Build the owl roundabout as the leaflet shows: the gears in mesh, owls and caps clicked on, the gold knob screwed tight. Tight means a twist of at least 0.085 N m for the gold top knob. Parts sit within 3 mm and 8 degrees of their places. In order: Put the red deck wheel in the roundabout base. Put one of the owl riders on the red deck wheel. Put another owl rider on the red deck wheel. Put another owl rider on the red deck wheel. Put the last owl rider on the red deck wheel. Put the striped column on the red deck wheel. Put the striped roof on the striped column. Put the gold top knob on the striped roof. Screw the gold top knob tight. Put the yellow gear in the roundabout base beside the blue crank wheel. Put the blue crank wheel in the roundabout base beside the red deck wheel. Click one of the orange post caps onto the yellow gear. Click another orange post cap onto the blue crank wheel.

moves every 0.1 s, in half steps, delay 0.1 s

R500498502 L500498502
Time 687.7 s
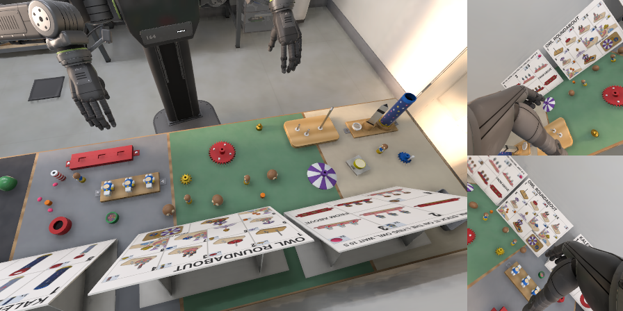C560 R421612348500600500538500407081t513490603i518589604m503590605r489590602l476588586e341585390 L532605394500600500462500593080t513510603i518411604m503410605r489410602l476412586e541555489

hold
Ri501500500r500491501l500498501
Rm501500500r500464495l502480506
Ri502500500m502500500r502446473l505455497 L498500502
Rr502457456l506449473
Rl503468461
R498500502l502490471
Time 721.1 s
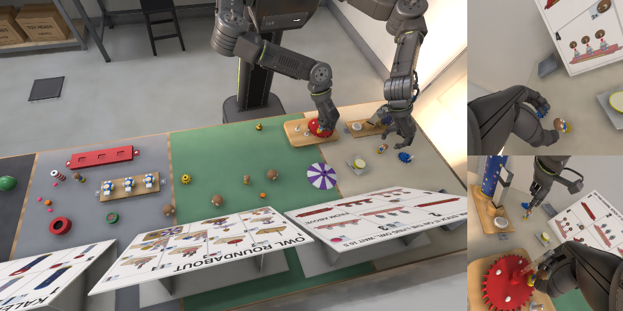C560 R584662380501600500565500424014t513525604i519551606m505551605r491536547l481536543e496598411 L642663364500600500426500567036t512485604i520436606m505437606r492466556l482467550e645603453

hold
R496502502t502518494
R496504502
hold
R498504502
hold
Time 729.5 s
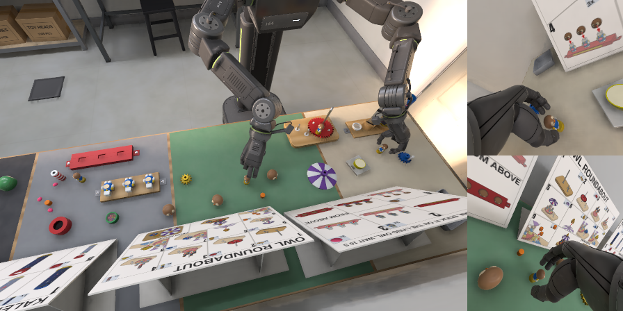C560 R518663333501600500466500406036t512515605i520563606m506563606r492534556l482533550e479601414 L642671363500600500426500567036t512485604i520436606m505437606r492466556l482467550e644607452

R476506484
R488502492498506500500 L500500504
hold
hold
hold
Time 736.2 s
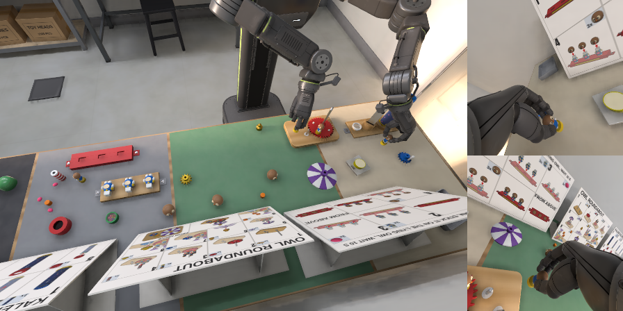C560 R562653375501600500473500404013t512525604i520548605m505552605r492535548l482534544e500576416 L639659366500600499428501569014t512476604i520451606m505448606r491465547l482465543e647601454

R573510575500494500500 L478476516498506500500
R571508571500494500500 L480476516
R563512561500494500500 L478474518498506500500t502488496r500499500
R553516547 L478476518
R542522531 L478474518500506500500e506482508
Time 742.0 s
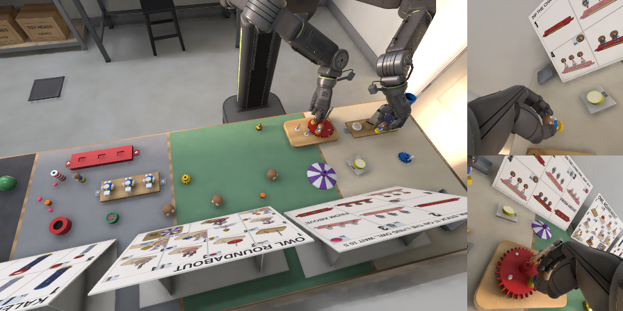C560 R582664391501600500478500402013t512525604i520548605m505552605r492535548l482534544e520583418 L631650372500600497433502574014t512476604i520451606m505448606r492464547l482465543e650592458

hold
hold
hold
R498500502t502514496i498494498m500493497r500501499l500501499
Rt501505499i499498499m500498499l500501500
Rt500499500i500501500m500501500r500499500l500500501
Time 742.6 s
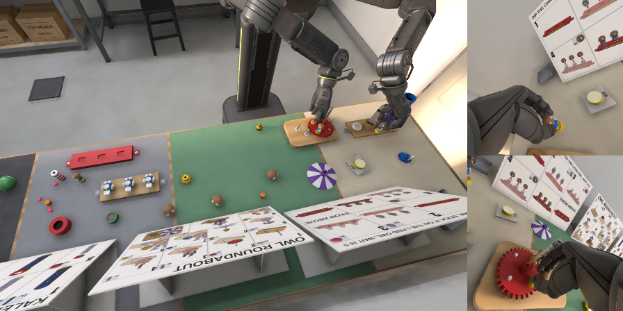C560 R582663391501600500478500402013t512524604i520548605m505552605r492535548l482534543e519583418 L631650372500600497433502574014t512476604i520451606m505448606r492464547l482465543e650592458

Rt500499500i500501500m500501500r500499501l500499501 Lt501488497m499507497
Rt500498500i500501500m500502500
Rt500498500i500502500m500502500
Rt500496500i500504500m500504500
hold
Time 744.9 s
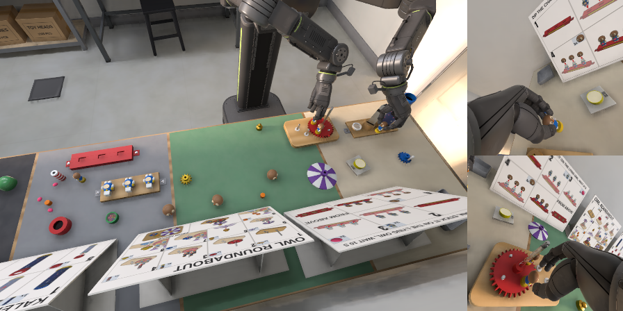C560 R579659391501600500479500402029t512519604i520560606m506560606r492534555l482533550e516579418 L631650372500600497433502574014t512476604i520451606m504449605r492464547l482465543e650592458

R428472493500466502500
R420474493500462500500t500498500i500502500m500502500e400472501 L496498504
R420478493502462500500t500497500i500503500m500503500e398474505 L488498510
R424482491502462500500 L478498518t500488497
R430488491502460502500 L462498528e494478500
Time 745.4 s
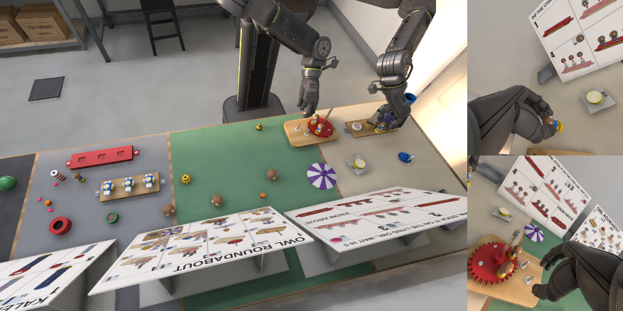C560 R566653390501600500500500400033t512517604i519562606m506562606r492534555l482533550e499573418 L630650372500600497433502574014t512476604i520451606m504449605r492464547l482465543e650592458

R438492491500460500500e402510507 L446500539e488470500
R440494491500460500500e400526507 L431500549e480458494
R442494489500462500500e402530511 L419502555e472448492
R440496487500462500500e402536515 L413502559t501486496i499507498m500508497e464446488
R442496487500462500500e406538519 L411502561t501484495i499508497m500509496e456444485
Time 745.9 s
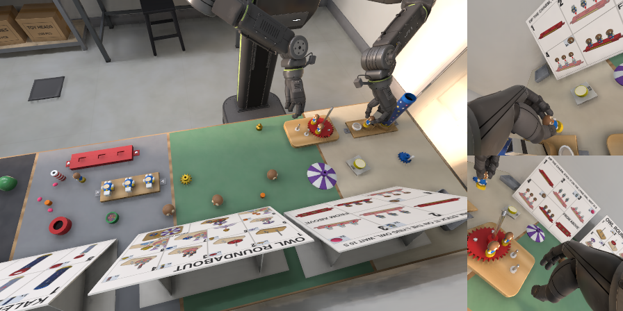C560 R554652388500600500526500403036t512515604i519563606m506564606r492534555l482533550e479574420 L620650379500600496433503574014t512476604i520451605m504449605r492464547l482465543e649586458

R446496487500464500500e416536521 L409502563t502483495e452448483
R452496487500466500500e428534521 L409502561t502482495i498508497m500510496e446448483
R462496488500474500500e444530517 L417506557e442454481
R472496492498480500500e458526513 L429512547e448470481
R482496496498488500500 L446520531e458490479
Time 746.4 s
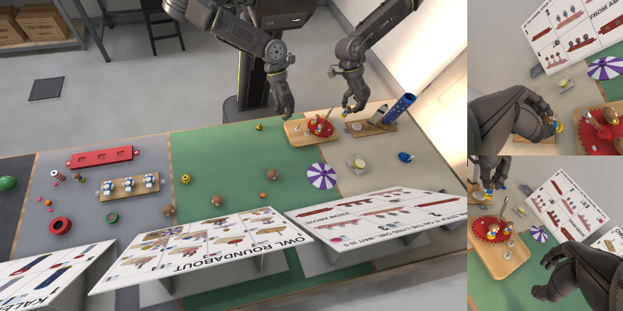C560 R544651385500600501548500413036t512515604i519563606m506564606r492534555l482533550e463581423 L602651391500600496433503574013t511476604i520452605m504449606r492464547l482465543e639575455

L460528516
L470534506
L476536502
L480534500
L484530498
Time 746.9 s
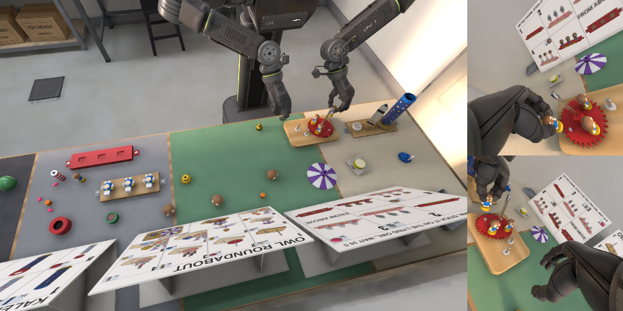C560 R541651384500600500553500415036t512515604i519563606m506564606r492534555l482533550e460583425 L594656394500600497433502574013t511476604i520452605m504449606r492464547l482465543e633575451

L488524498
L492518498
L496512500
hold
hold
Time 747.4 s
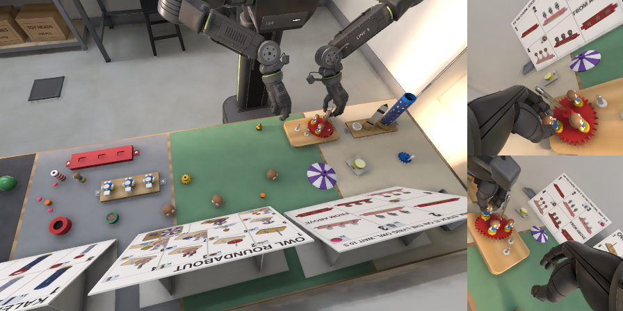C560 R541651384500600500553500415036t512515604i519563606m506564606r492534555l482533550e460583425 L591661393500600497433502574013t511476604i520452605m504449606r492464547l482465543e630579448

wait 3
R502500502
L502498504
R504500502
hold
Lt503482494
hold
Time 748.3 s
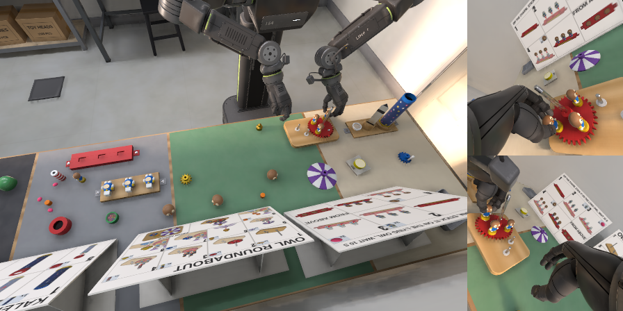C560 R542651384500600500553500415036t512515604i519563606m506564606r492534555l482533550e460583424 L591661394500600497433502574013t511476604i520452605m504449606r492464547l482465543e631579449

hold
L500500500500500498500
L500500500500500496500t502485495i499507497m500509496
L500502498t502488497i499506498m500508497
L500504500500500496500
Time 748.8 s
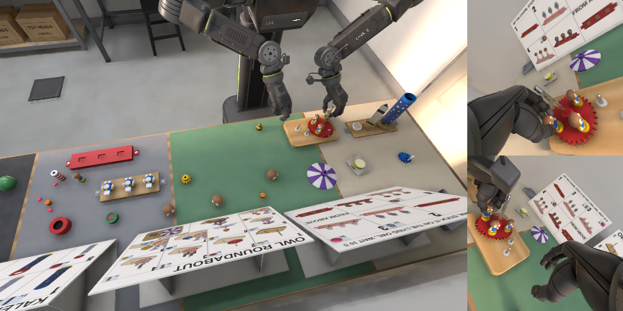C560 R542651384500600500553500415036t512515604i519563606m506564606r492534555l482533550e460583424 L591662393501600497433503574013t512476604i520452605m504449606r492464547l482465543e630579448

hold
L502504502t501487496
L502504502
L502504502
L500504502
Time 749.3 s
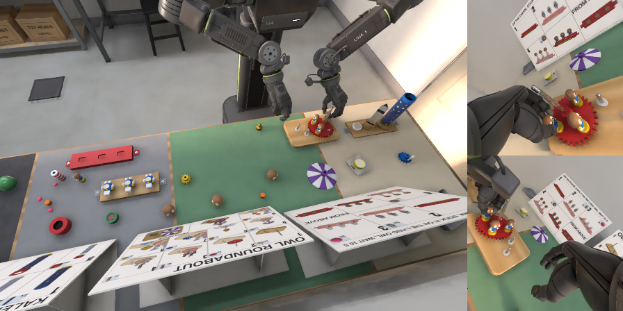C560 R542651384500600500553500415036t512515604i519563606m506564606r492534555l482533550e460583424 L591663393503600497433504574013t513476604i520452605m504449606r492464547l482465543e629579448

L500504502
hold
L500504502
hold
L500504504
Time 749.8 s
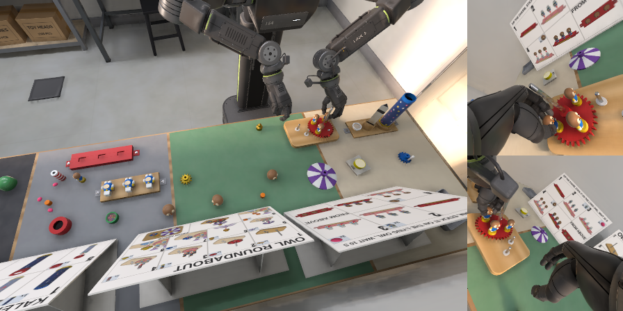C560 R542651384500600500553500415036t512515604i519563606m506564606r492534555l482533550e460583424 L591664393503600497433504574013t513476604i520452605m504449606r492464547l482465543e629580447

hold
L502504504
L502504502
L502506502
L500504502t500486496
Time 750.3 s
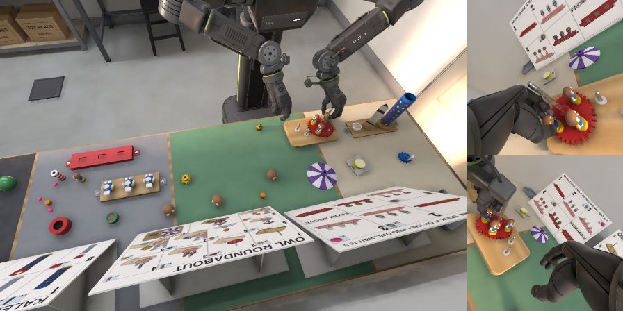C560 R542651384500600500553500415036t512515604i519563606m506564606r492534555l482533550e460583424 L591664393503600497433504574013t513476604i520452605m504449606r492464547l482465543e629581447

Lt501484495i498507497m500509496e494500498
Lt501482495i498508497
Lt501482494m500510495
hold
hold
hold
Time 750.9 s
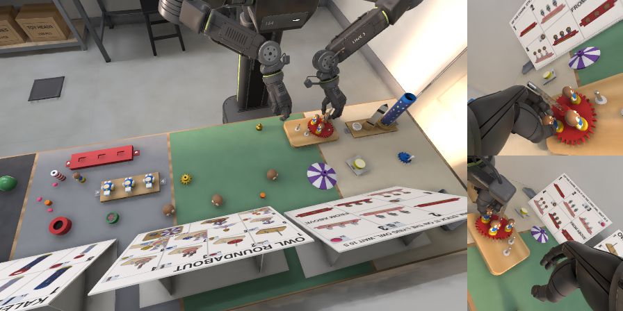C560 R542651384500600500553500415036t512515604i519563606m506564606r492534555l482533550e460583424 L591664393503600497433504574012t512476604i520452605m504449605r492464547l482465543e629580447

L500500502
hold
L500498502
hold
L500496502
hold
R500498504
hold
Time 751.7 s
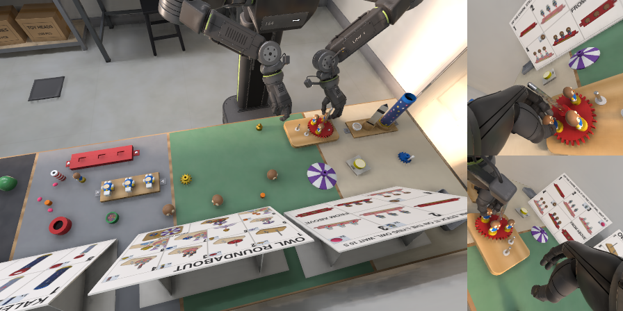C560 R542651384500600500553500415036t512515604i519563606m506564606r492534555l482533550e460583424 L591664393503600497433504574012t512476604i520452605m504449605r492464547l482465543e628580447

hold
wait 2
L500500504t500487496i499507498m500508497
Lt500495499i500502499m500503499
Lt500501500i500499500m500499500
Lt500501500i499499500m500499500
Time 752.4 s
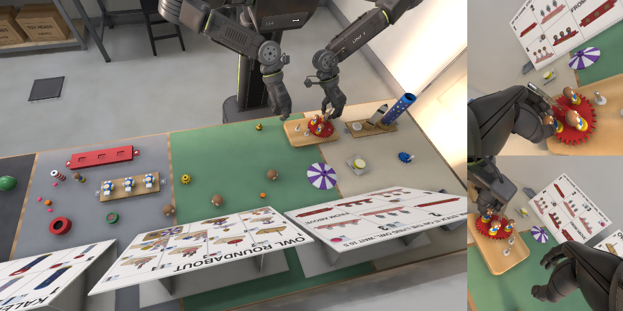C560 R542651384500600500553500415036t512515604i519563606m506564606r492534555l482533550e460583424 L591664393503600497433504574013t512476604i521452606m504449606r492464547l482465543e628580447

Lt500502500i499498500m500498500
L502500502t500502500i500498500m500498500
Lt500505500i500493500m500494500r500501501l500500501
Lt500504500i500491499m500495499r500501504l501502502
Lt500501500i500494499m501497499r500501503l500502504
Li500497500r500501506l500501503
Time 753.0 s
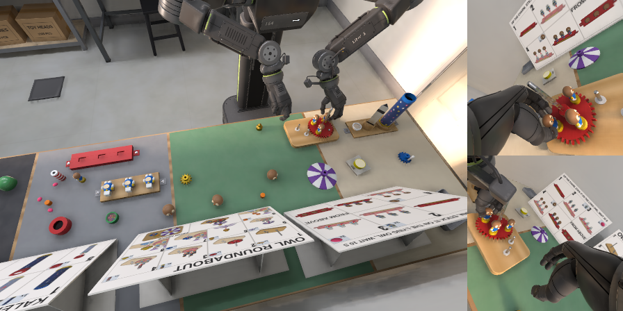C560 R542651384500600500553500415036t512515604i519563606m506564606r492534555l482533550e460583424 L591664393503600497433504574025t512481604i520444605m504442606r492465548l482466544e629580447

Lr500501504l500500502
Lt500499500r500501504l500500501
Lr500500502l500500501
Ll500500501
Ll501500501
Ll501500501
Ll500500501
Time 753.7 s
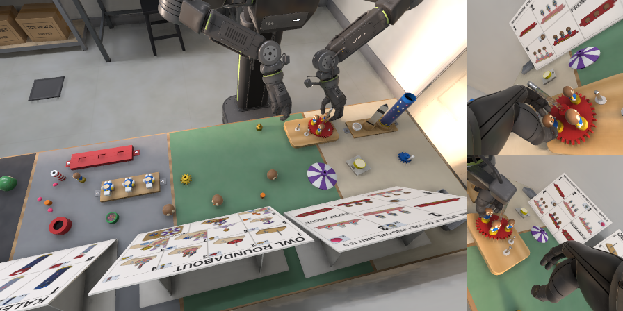C560 R542651384500600500553500415036t512515604i519563606m506564606r492534555l482533550e460583424 L591664393503600497433504574026t512480604i520441605m505442605r492466555l482467549e629580447

L500498502l500500502
R496498500500502500500 L500494502
R492500496 L502490504
R484500492500506500500 L504482506
R478498488500508500500 L506474508t500503500i500498500m500497500
R472498484500510500500 L508464510t500505500i500496500m500495500e506476512
R468498482500512500500 L508454510500502500500i500496500m500495500e504460518
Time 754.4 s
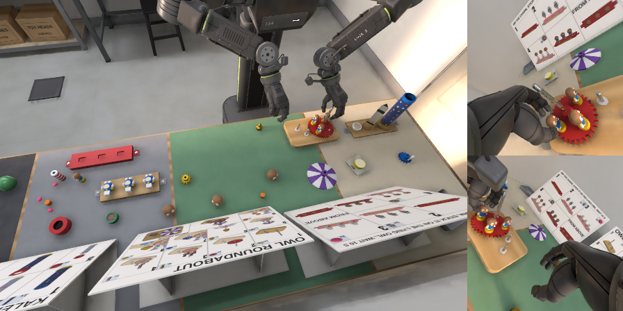C560 R539651382500600500550500414036t512515604i519563606m506564606r492534555l482533550e459583425 L592662394503600497433504574028t512481604i520440605m505440605r492466555l482467550e629579448

R466498480500514500500 L506440510502510502500e512452528
R464500482500514500500 L504426508502522502500e522450536
R464498480500514500500 L504418508504530502500e535452544
R464498480500514500500 L504414506504534502500e539458546
R464498480500514500500 L496422496504536502500e530468538
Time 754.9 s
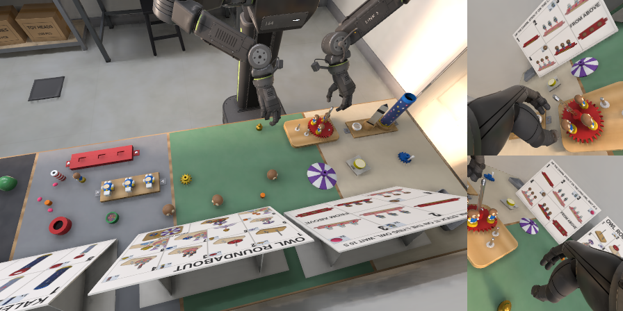C560 R532651378501600500543500409036t512515604i519563606m506564606r492534555l482533550e455584427 L593649395502600498442502581036t512485604i520437605m505436605r492466555l482467550e633570454

R464498480500514500500e484514508 L488436484504536502500e518480524
R464498480500514500500e484522506 L476454462502536502500
R464500480500514500500e484520506 L467470442502536502500
R464500480500514500500e486516506 L461482428500536502500
R464498480500514502500 L457488423500536502500
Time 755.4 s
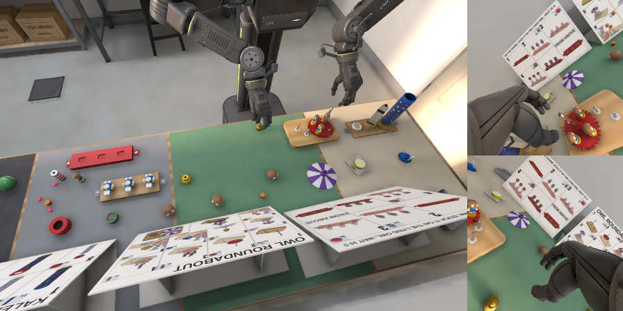C560 R524651373501600501533500406036t512515604i519563606m506564606r492534555l482533550e451587429 L588638388500600501465499594036t512485604i520437605m505436605r492466555l482467550e634567457

R466498482500514502500 L461492424498534500500
R468496484500512500500 L465494430498532500500
R474496488500510500500 L473496442498526500500
R480496492 L479498458498520502500
L488500474
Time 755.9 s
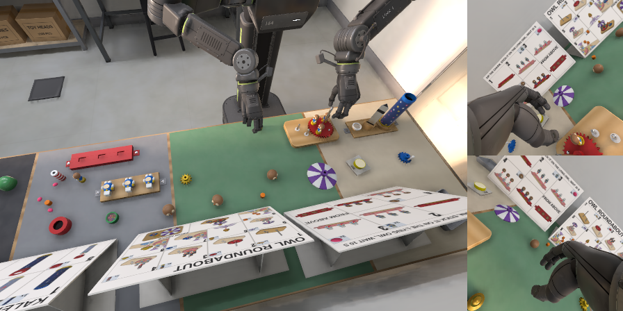C560 R519651370501600501526501403036t512515604i519563606m506564606r492534555l482533550e449588431 L582637375500600501484499599036t512485604i520437605m505436605r492466555l482467550e630571452

R496498500
hold
hold
hold
B500498499
B502494497
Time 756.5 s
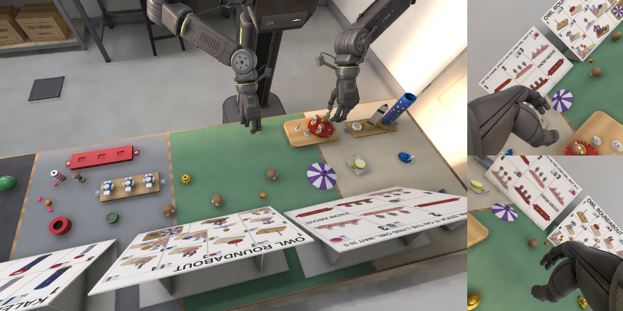C560 R517651370501600501525501403036t512515604i519563606m506564606r492534555l482533550e448588431 L581637373500600500487500599036t512485604i520437605m505436605r492466555l482467550e628573450

B504487494
B506479491
B507471487
B509464484
B510457481
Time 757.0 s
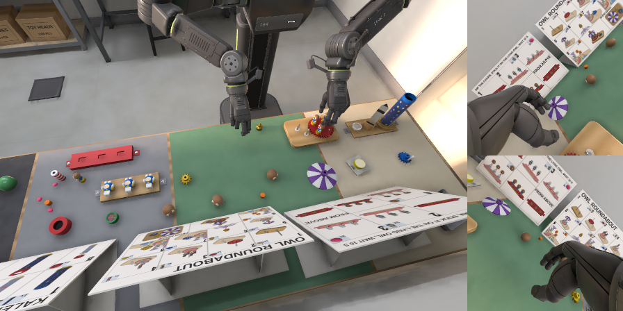C560 R507651367500600501523501403036t512515604i519563606m506564606r492534555l482533550e439588429 L571638368499600500490500599036t512485604i520437605m505436605r492466555l482467550e620573444

B512451478
L498498502 B513446475
B514442473
B515438472
B516434470
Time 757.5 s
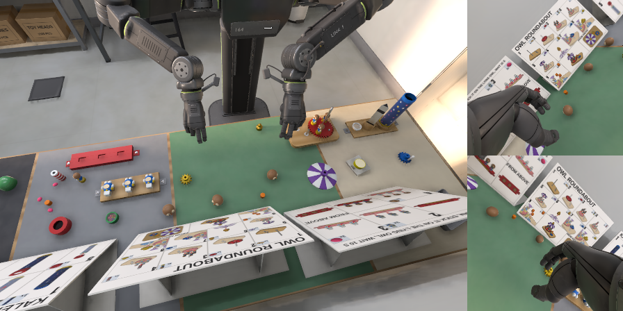C560 R467651357501600501514501401036t512515604i519563606m506564606r492534555l482533550e401588426 L530638353499600500499500600036t512485604i520437605m505436605r492466555l482467550e583573422

B516431469
B516429468
B517429468
B517429467
B517429468
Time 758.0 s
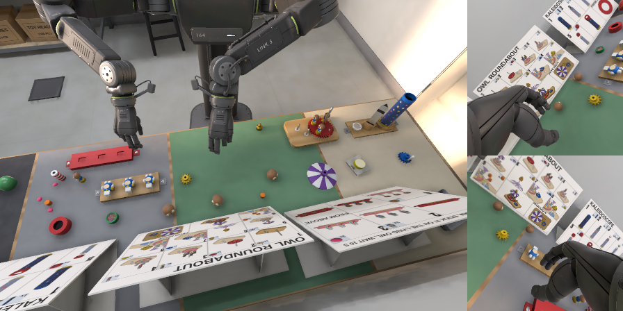C560 R421651351501600501504501400036t512515604i519563606m506564606r492534555l482533550e367588426 L484637341500600500509500600036t512485604i520437605m505436605r492466555l482467550e548573406

B516430469
B516433470
B515437471
B515441473
B513445475
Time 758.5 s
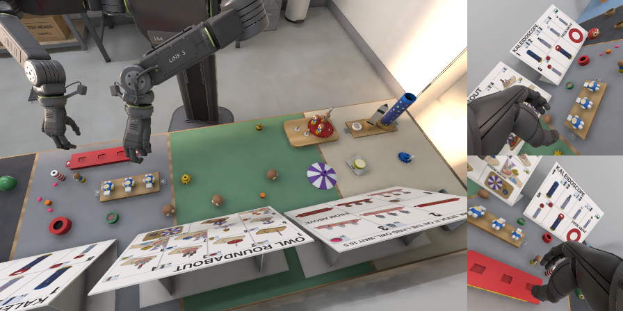C560 R367651350501600501492501400036t512515604i519563606m506564606r492534555l482533550e319588431 L428637332500600500521500598036t512485604i520437605m505436605r492466555l482467550e495573388

B512450477
B511456480
B510462483
B508469486
B506477489
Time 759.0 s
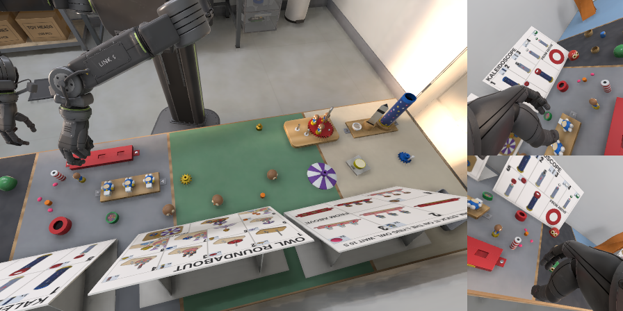C560 R336651352501600501485501401036t512515604i519563606m506564606r492534555l482533550e297588436 L395637330500600500527500596036t512485604i520437605m505436605r492466555l482467550e471573382

B504484493
B502492496
hold
hold
hold
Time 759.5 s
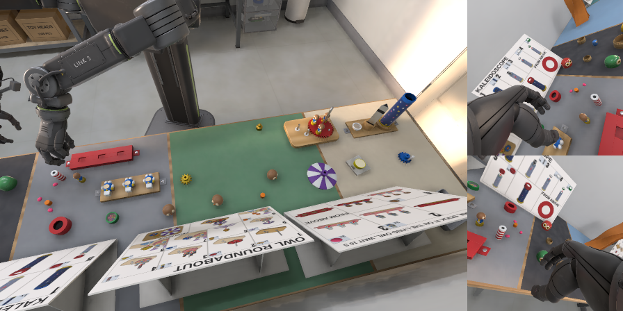C560 R326651354501600501482501402036t512515604i519563606m506564606r492534555l482533550e289588438 L385637330500600500530500595036t512485604i520437605m505436605r492466555l482467550e461573380

hold
hold
hold
R502498502
hold
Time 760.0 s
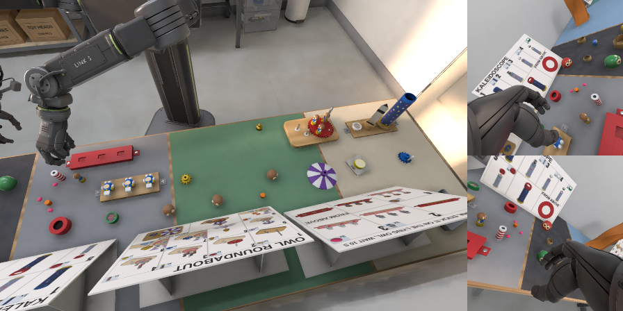C560 R326651354501600501483501402036t512515604i519563606m506564606r492534555l482533550e289588438 L385637330500600500530500596036t512485604i520437605m505436605r492466555l482467550e461573380

hold
hold
L498506502
L494516500
L490530500
L484542498500498500500e478536486
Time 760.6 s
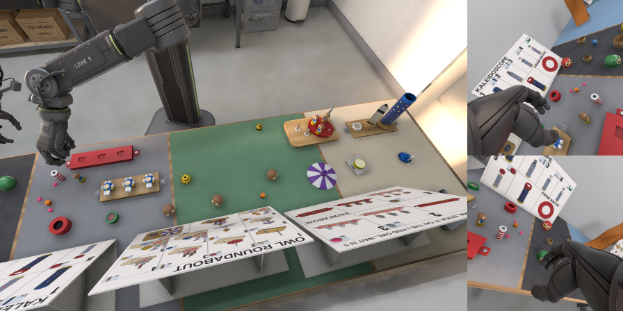C560 R326651354501600501483501402036t512515604i519563606m506564606r492534555l482533550e289588438 L384638330500600500530500596036t512485604i520437605m505436605r492466555l482467550e460574380

L478556496e474552482
L472566496500496500500
L468570496
L466572496498496500500
L466570496
